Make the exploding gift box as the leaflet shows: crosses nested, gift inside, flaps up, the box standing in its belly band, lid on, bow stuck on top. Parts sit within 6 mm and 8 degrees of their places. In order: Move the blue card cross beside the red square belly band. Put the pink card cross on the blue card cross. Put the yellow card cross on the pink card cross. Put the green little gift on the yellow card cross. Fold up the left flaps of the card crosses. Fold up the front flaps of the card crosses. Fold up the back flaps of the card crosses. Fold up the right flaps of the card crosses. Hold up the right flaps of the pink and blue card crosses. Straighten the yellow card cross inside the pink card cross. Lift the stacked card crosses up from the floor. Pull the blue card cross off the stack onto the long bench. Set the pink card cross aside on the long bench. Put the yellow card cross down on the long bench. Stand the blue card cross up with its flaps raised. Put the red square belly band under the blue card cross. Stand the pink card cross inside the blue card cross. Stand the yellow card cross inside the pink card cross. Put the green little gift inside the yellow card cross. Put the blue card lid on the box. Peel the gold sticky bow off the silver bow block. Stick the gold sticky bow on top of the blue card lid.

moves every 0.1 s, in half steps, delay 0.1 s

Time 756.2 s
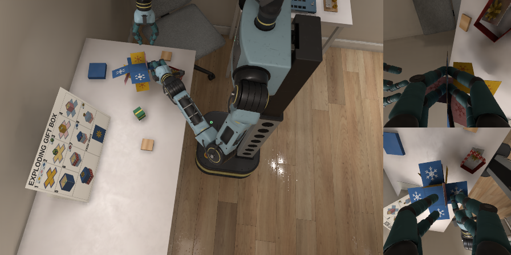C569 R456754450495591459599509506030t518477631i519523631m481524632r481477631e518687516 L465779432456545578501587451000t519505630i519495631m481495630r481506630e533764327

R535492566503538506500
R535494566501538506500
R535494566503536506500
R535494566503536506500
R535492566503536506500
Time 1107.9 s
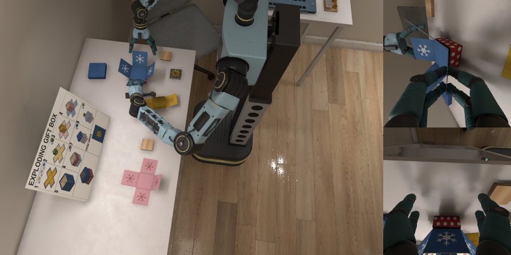C569 R441821485496595468600501492112t519435631i519564631m481564631r481436631e503731535 L436815429481551584498585448000t519506631i519495631m481493630r481504631e503765335

hold
hold
L502500500
hold
L502500500500502500500
hold
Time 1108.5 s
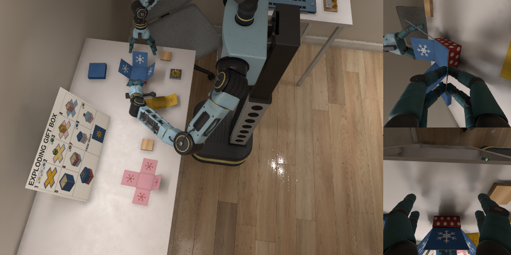C569 R441821485496595468600501492112t519435631i519564631m481564631r481436631e503731535 L436816429481552583498585447000t519506631i519495631m481493630r481504631e503765335

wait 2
L502498502
hold
L502498502498500500500
L502498502
hold
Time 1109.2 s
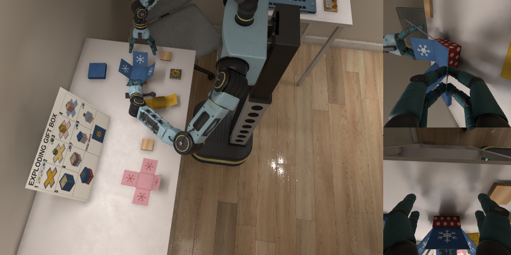C569 R441821485496595468600501492112t519435631i519564631m481564631r481436631e503731535 L436816429482552583498585447000t519506631i519495631m481493630r481504631e502765336

hold
hold
L500498500
hold
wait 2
L500500500
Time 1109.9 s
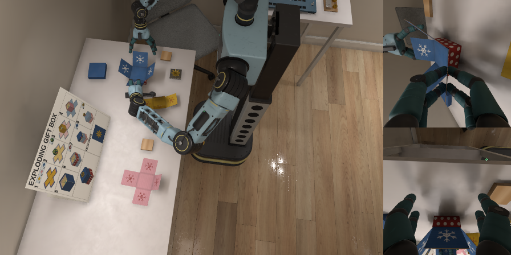C569 R441821485496595468600501492112t519435631i519564631m481564631r481436631e503731535 L436816429482552583497584446000t519506631i519495631m481493630r481504631e502765336

L500502500
hold
hold
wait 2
Lt500489495i499518490m499515493r499485493
Lt500496498i500506497m500505498r500495498
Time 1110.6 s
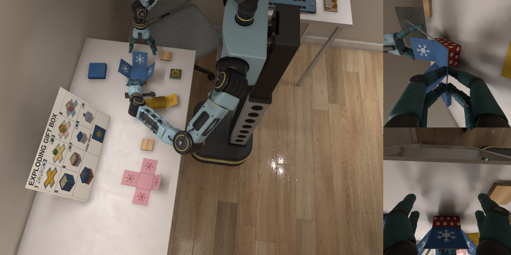C569 R441821485496595468600501492112t519435631i519564631m481564631r481436631e503731535 L436816429482552583497584446000t519506631i519495631m481493630r481504631e502765336

Lt500501500i500499500m500499500r500501500
Lt500503500i500497500m500497500r500503500
Lt500505500i500496500m500495500r500505500
Lt500507500i500492499m500493500r500509499
Lt500505500i500494499m500495500r500507499
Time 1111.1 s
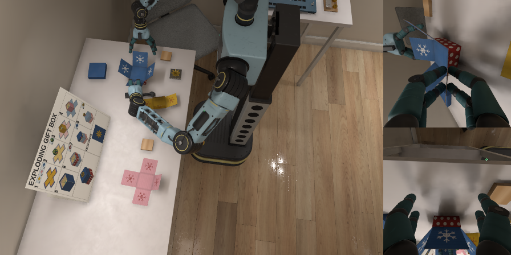C569 R441821485496595468600501492112t519435631i519564631m481564631r481436631e503731535 L436816429482552583497584446001t519509631i519492632m481490631r481507632e502765336

Lm500499500
Li500499500
Lm500501500
hold
hold
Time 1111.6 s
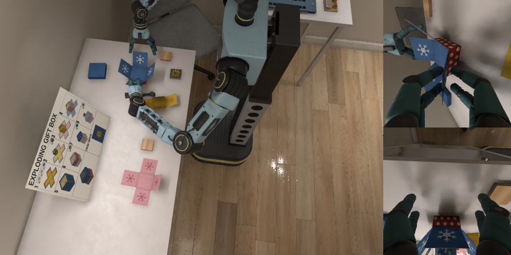C569 R441821485496595468600501492112t519435631i519564631m481564631r481436631e503731535 L436816429482552583497584446012t519514631i519486631m481486631r481514631e502765336

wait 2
Lt500511500i500488500m500488500r500511500
hold
Lt500509500
Li500496500
hold
